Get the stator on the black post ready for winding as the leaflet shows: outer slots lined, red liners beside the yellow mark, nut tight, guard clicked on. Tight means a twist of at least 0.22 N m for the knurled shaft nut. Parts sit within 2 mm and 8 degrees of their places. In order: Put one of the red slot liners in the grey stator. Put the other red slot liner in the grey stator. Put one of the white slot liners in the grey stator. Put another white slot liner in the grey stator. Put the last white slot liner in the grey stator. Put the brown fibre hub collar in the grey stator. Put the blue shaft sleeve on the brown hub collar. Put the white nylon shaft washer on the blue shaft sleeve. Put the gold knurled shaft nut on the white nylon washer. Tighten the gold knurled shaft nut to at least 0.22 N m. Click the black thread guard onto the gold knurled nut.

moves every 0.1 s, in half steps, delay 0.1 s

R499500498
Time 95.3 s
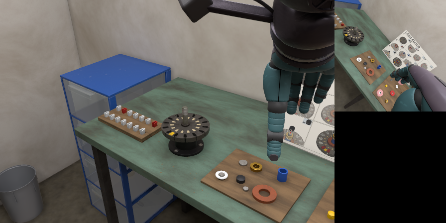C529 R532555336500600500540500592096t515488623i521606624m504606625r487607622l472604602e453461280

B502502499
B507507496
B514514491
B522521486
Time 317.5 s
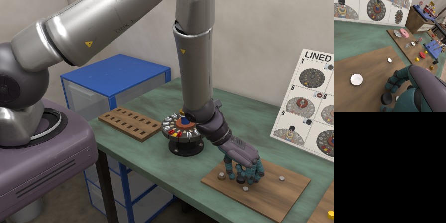C529 R541642410500600500596500471033t515523624i524570626m506571625r490540566l479539560e506508384

Rt500504500i500494500m500495500
Rt500504500i500494500m500495500
Rt500504500i500494500m500495500
Rt500501499i499498499m500499499
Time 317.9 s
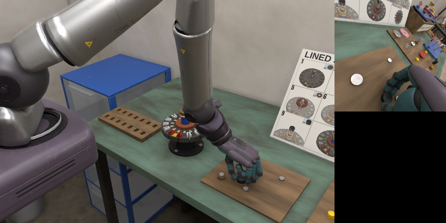C529 R541642410500600500596500471020t515529625i524563626m506565625r490540566l479539560e506508384

Rt501509497i499496498m500497498r500500499l500500499
Rt502516495i498493497m500495497r500500497l500500497
Rt502520494i498491497m500492497l501500497
Rt502518494r500500497
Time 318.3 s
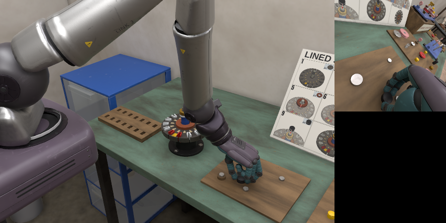C529 R541642410500600500596500471017t515530624i524561625m506563625r490540565l478539559e506508384

R499496498r500500497l501501497
R499490498t501517495i499490497
R499474498r500500497
R498454501r500500497l500500498
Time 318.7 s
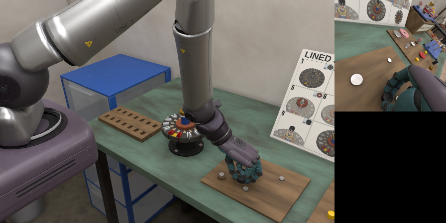C529 R541642410500600500596500471016t515531624i524562625m506563625r490540561l479540555e505508384

R495428507e465440493
R487402519r500501497l500500498e448420495
R473388533e435410501
R459386554e427412513
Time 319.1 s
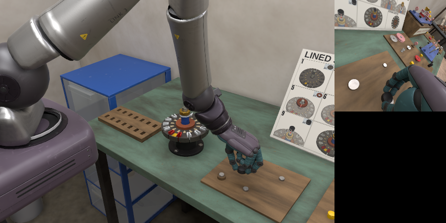C529 R540632411500600500596500471016t514531624i524561625m506563625r490540558l479540553e500499384

R445396571t502517495r499501499l500501499e430424523
R434410583e435440529
R428426591e448456534
R421444599r500502499l500501499e459472541
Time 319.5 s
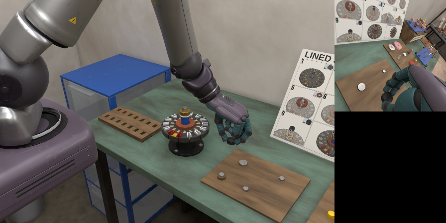C529 R533615421500600500596500471016t514531624i524561625m506563625r490542557l478541552e489486386

R417458606e471488549
R415470610
R415478610
R418488604
